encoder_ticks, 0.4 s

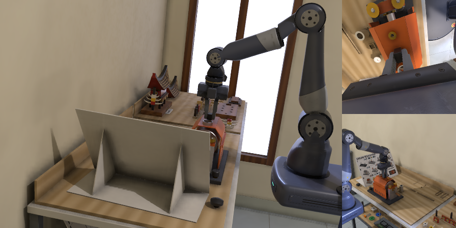R joints 8 18 97 0 65 84, 433 -48 211, 0 0 -100, -100 3 0, 18. Torso joints 473. Base. Camera 350 1411 634, 15 -95 -28, -98 -18 9
2134,2251,3153,2050,2786,3007,18,473,0,0,2048

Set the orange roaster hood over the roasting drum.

2135,2253,3159,2051,2778,3007,9,473,0,0,2048
